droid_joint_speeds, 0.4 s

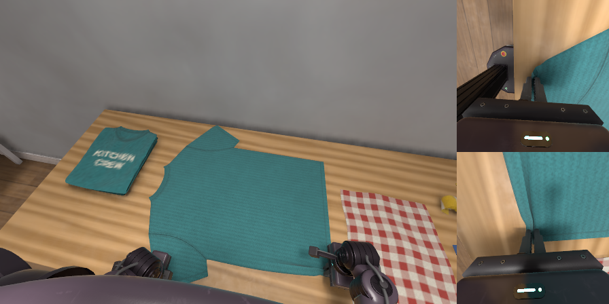R joints -24 -2 13 105 -20 -80 -83, 308 -272 834, 0 0 -100, 100 0 0, 5. L joints -49 7 3 118 -19 -68 -69, 181 235 834, 0 0 -100, 100 0 0, 5. Torso joints 901. Base. Head 12 52. Camera 123 15 1606, 61 12 -78, 20 -98 0

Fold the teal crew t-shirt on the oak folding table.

[0.02, 0.00, 0.00, -0.02, 0.00, 0.00, 0.00, 0.95, 0.02, -0.01, 0.01, 0.00, -0.02, -0.02, 0.00, 0.94, 0.000, 0.000, 0.000, 0.000, 0.00, 0.00]
